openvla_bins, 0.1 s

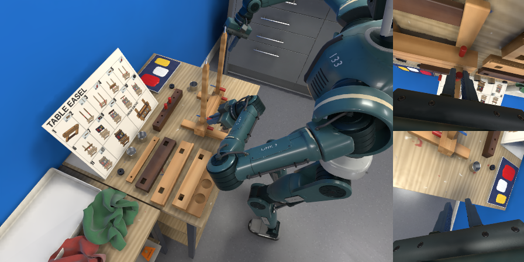R 138 -379 1178, -40 65 65, -90 -15 -41, 28. L 59 -44 1039, -66 19 73, -37 75 -54, 13. Base. Camera 921, 1 -57 -82

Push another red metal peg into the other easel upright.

128 128 128 128 128 128 64 127 127 128 128 128 128 0 128 128 128
